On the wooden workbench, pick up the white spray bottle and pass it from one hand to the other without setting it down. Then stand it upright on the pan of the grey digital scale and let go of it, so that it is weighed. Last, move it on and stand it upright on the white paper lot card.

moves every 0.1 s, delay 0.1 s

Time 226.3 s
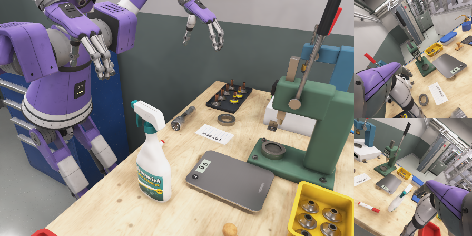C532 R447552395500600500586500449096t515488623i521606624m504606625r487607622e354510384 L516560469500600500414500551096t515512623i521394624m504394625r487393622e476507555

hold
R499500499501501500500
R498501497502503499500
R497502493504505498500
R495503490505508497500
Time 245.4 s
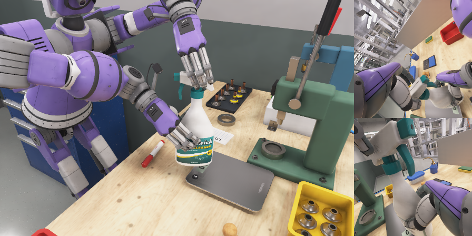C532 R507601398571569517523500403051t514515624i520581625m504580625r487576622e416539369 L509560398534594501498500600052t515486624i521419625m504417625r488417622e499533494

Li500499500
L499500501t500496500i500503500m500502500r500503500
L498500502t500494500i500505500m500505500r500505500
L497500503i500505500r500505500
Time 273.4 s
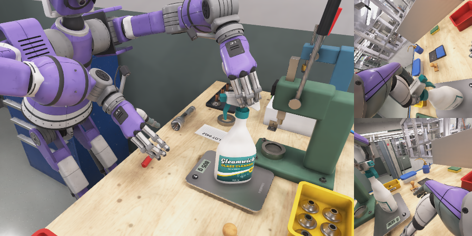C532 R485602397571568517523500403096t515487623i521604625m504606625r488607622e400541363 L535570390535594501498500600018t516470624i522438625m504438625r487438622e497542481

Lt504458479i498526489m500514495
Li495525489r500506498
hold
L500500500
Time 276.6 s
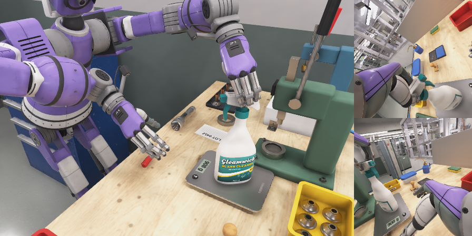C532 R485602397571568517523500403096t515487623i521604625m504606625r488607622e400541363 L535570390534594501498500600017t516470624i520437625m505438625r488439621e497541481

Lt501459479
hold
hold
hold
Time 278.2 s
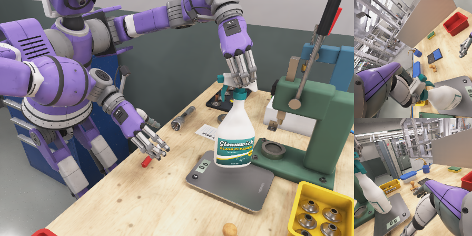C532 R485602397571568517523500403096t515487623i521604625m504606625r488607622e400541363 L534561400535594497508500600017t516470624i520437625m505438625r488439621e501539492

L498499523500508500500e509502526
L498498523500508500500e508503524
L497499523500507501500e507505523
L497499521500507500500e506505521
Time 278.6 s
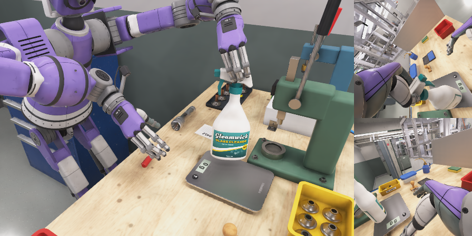C532 R485602397571568517523500403096t515487623i521604625m504606625r488607622e400541363 L533561408534594493518500598017t516470624i520437625m505438625r488439621e504540499

L497499519500507500500e505504517
L497500519501507500500e504504516
L498499519500507500500e504505516
L499499518500507500500e503504515
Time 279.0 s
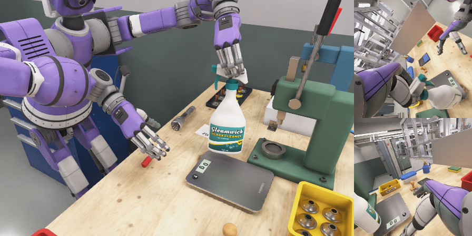C532 R485602397571568517523500403096t515487623i521604625m504606625r488607622e400541363 L533562417534594490529500596017t516470624i520437625m505438625r488439622e507543509

L499499518500507501500t499460480r501507497e502505516
L499499518500506500500e502503515
L499499518500506500500e502504514
L499498518500506500500e501504515
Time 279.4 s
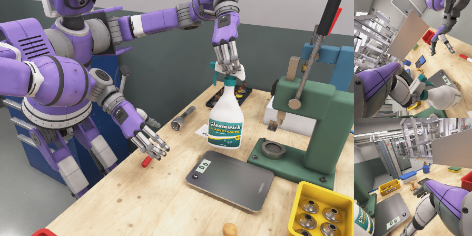C532 R485602397571568517523500403096t515487623i521604625m504606625r488607622e400541363 L532563424532594486538500593017t516470624i520437625m505438625r488439621e508545516

L498498519500506500500e501503515
L498498520500506500500e501503515
L498500521501506500500e500504516
L499500522501507500500e499504518
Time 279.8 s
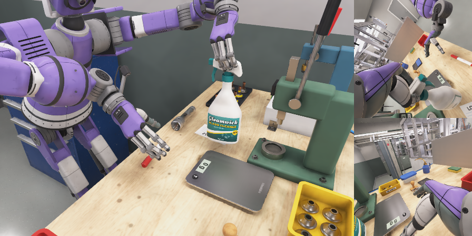C532 R485602397571568517523500403096t515487623i521604625m504606625r488607622e400541363 L532563431531594484545500589017t516470624i520437625m505438625r488439621e508547521

L498497522500507500500
L497500523500506501500
L497499523500506500500
L498501523500506500500
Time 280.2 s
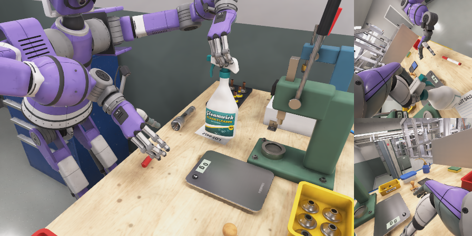C532 R485602397571568517523500403096t515487623i521604625m504606625r488607622e400541363 L531564440529594481553500585017t516470624i520437625m505438625r488440621e508549528

L499503521500506500500
L499506519500505500500
L499509515500505500500
L499510511
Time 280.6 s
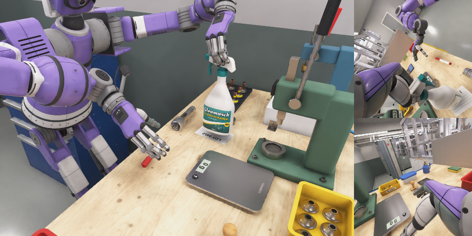C532 R485602397571568517523500403096t515487623i521604625m504606625r488607622e400541363 L531567449528594479560500580017t516470624i520437625m505438625r488439621e507552536

L499510507501502500500
L499508504
L499506502500501500500
hold
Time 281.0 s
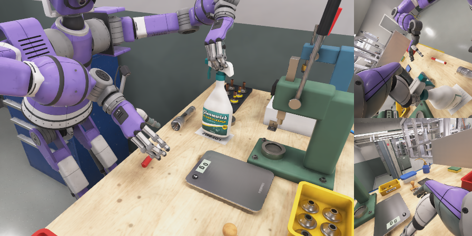C532 R485602397571568517523500403096t515487623i521604625m504606625r488607622e400541363 L531571451527594479562500579017t516470624i520437625m505438625r488439621e507555538

hold
L499497500
hold
hold
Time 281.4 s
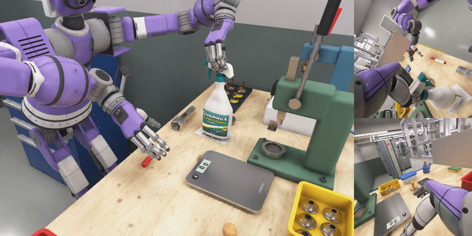C532 R485602397571568517523500403096t515487623i521604625m504606625r488607622e400541363 L531572451527594479562500578017t516470624i520437625m505438625r488439621e507555538

hold
hold
hold
hold
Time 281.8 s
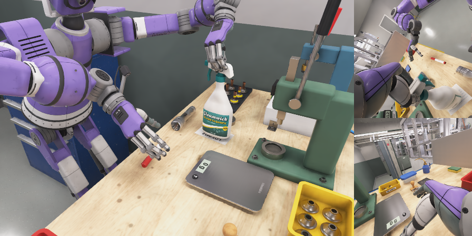C532 R485602397571568517523500403096t515487623i521604625m504606625r488607622e400541363 L531572451527594479562500578017t516470624i520437625m505438625r488439621e507555538

hold
hold
hold
hold
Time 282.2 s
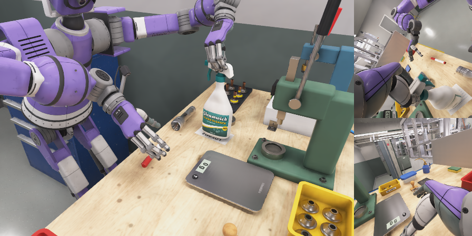C532 R485602397571568517523500403096t515487623i521604625m504606625r488607622e400541363 L531572451527594479562500578017t516470624i520437625m505438625r488439621e507555538

hold
hold
hold
hold
Lt498460480m500513495r500506498
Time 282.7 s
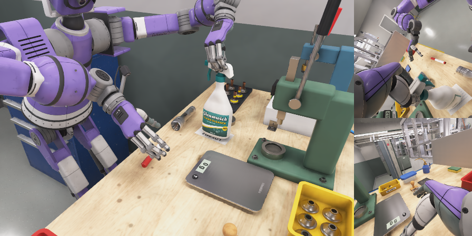C532 R485602397571568517523500403096t515487623i521604625m504606625r488607622e400541363 L531572451527594479562500578017t516470624i520437625m505438625r488439621e507555538

hold
hold
hold
L499498500
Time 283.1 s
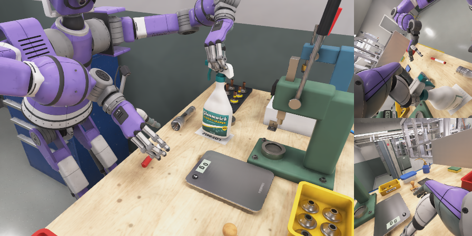C532 R485602397571568517523500403096t515487623i521604625m504606625r488607622e400541363 L531572451527594479562500578017t515470624i520437625m504438626r487439622e507555538

L498499501
L496500501
L496500502
L497500502
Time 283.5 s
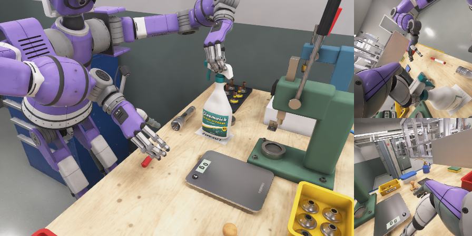C532 R485602397571568517523500403096t515487623i521604625m504606625r488607622e400541363 L530573451527594479562500578017t515470624i520437625m504438626r487439622e507556539

hold
L499499500
L499499500m500513494r501508497
L499500500
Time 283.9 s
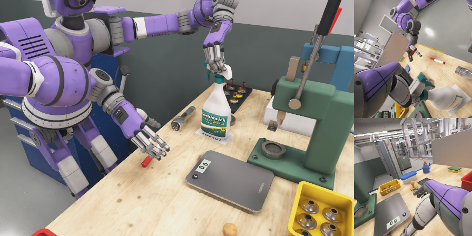C532 R485602397571568517523500403096t515487623i521604625m504606625r488607622e400541363 L530573451527594479562500579017t515470624i520437625m504438626r487439622e506556539

L499500501
L499501501
L499501501
L499502501
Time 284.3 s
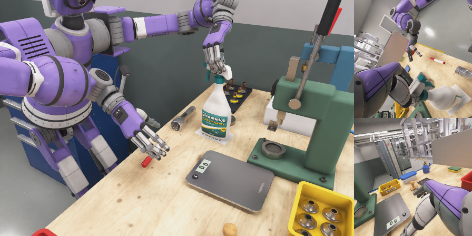C532 R485602397571568517523500403096t515487623i521604625m504606625r488607622e400541363 L530574451528594478562500578017t514470624i519437625m503438626r487439622e506556540

L500498500
hold
L500498500
hold
hold
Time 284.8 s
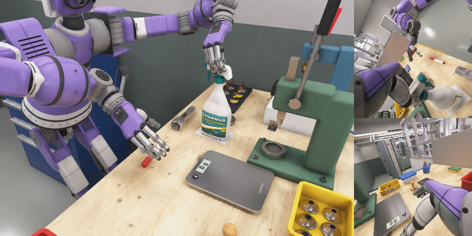C532 R485602397571568517523500403096t515487623i521604625m504606625r488607622e400541363 L530573451527594479562500578017t514470624i519437625m503438626r487439622e506556539

hold
L499498500
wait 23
Lt501460481m502514494
hold
hold
hold
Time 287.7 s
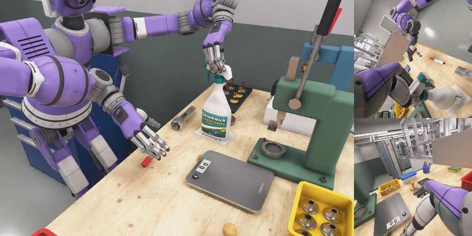C532 R485602397571568517523500403096t515487623i521604625m504606625r488607622e400541363 L530573451527594479562500578017t514471624i520438625m503438626r487439622e506556539

L499499501
L500502501t500468487i500520492m501510495r500506498
Lt500489497i501507498m500503499r500502499
Lt500501500i500499500m500499500r500499500
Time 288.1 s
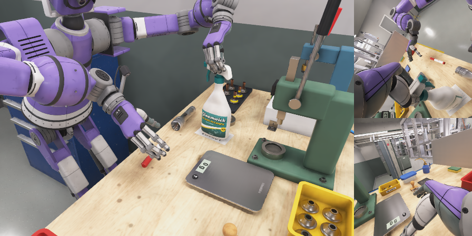C532 R485602397571568517523500403096t515487623i521604625m504606625r488607622e400541363 L530574451528594478562500578018t514471624i519438625m504438626r487439622e506556540

Lt500501500i500499500m500499500r501498500
Lt500501500i499498500m500498500r500498500
Lt500501500i500498500m500498500r500498500
Lt501505500i500495500m500494500r500494500
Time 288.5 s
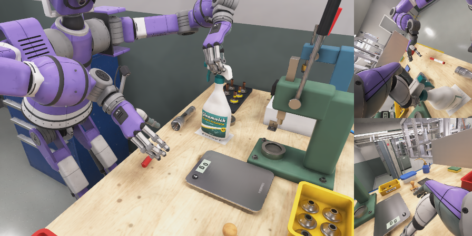C532 R485602397571568517523500403096t515487623i521604625m504606625r488607622e400541363 L530574451527594478562500578023t514474625i519435626m503435626r487436622e506556540

Lt501508500i501489500m500490500r500489500
Lt501511500i501487500m500487500r501488500
Lt500507500i501492500r500490500
Lt500504500r500495500
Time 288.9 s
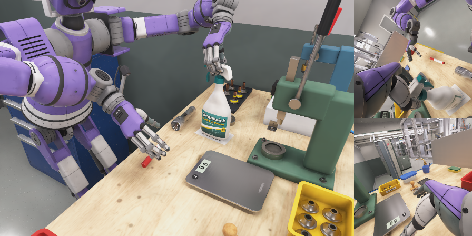C532 R485602397571568517523500403096t515487623i521604625m504606625r488607622e400541363 L530574451527594478562500578045t515483625i520423626m503424626r487424622e506556540

Lr500498500
Lm501500500
hold
L499499500t500502500i501498500m500499500r500498500
L499496500t500507500i501492500m500493500r500492500
L498492501t500502500i500498500m500498500r500498500
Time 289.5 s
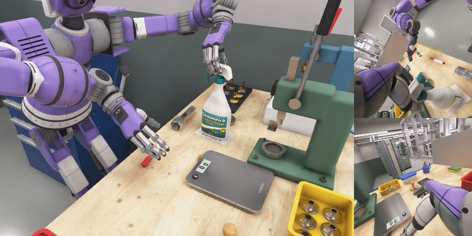C532 R485602397571568517523500403096t515487623i521604625m504606625r488607622e400541363 L529573452528594478562500578054t515488625i521419626m504419626r487418622e506556540

L497488502t500505500i500495500m500495500r500495500
L495484503t501503500i500498500r500498500
L494479504t500508500i500492500m500492500r500492500
L493475505t500503500i500497500m500498500r500497500
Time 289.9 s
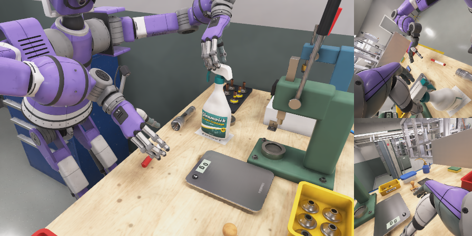C532 R485602397571568517523500403096t515487623i521604625m504606625r488607622e400541363 L528568452528594478562500579062t515492625i521415626m504414626r487414622e506555540

L492474507t500506499i500494499m500494499r500493500
L491475508m500496499r500496500
L491477509t500509500i500491500m500491500r500491500
L491477509t500502500i500499500m500499500r500499500e497487504
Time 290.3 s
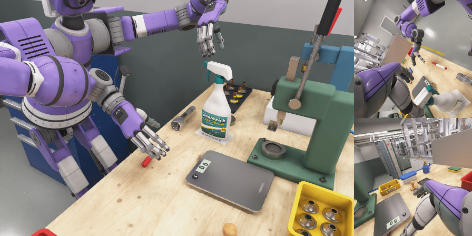C532 R485602397571568517523500403096t515487623i521604625m504606625r488607622e400541363 L525558455528594478562500578076t515499624i521407625m504407625r487407622e506551540

L490477511t500505500i500496500m500495500r500496500
L490477511i500497500r500497500
L491480511t500509499i500494500m500491500r500491500
L494483509t500502500i500498500m500498500r500498500
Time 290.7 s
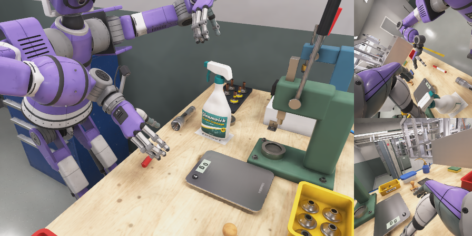C532 R485602397571568517523500403096t515487623i521604625m504606625r488607622e400541363 L520549460528594478562500578089t515505624i521401625m504401625r487401622e505546542

L495487507t500505499i500495499m500495500r500495499
L496491504i500495499m500496500r500496499
L497496502
L499499501
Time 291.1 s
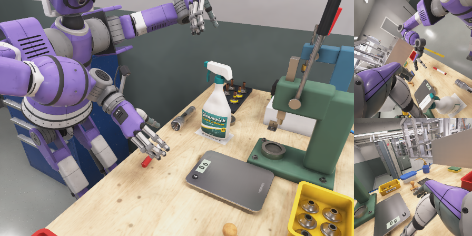C532 R485602397571568517523500403096t515487623i521604625m504606625r488607622e400541363 L518544462528594478562500578096t515512623i521394624m504394626r487394621e504544542

hold
hold
hold
hold
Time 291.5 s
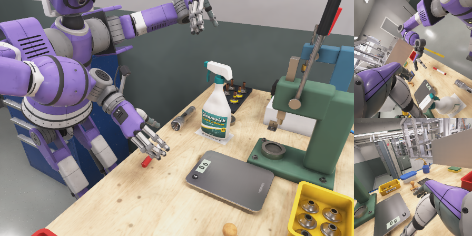C532 R485602397571568517523500403096t515487623i521604625m504606625r488607622e400541363 L518544462528594478562500578096t515512623i521394624m504394626r487394621e504544542

hold
hold
hold
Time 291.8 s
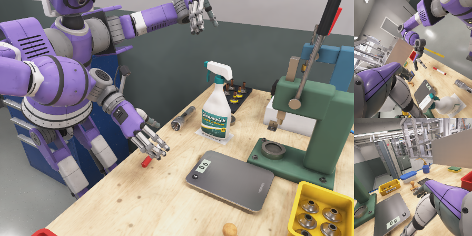C532 R485602397571568517523500403096t515487623i521604625m504606625r488607622e400541363 L518544462528594478562500578096t515512623i521394624m504394626r487394621e504544542

hold
hold
hold
hold
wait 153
done
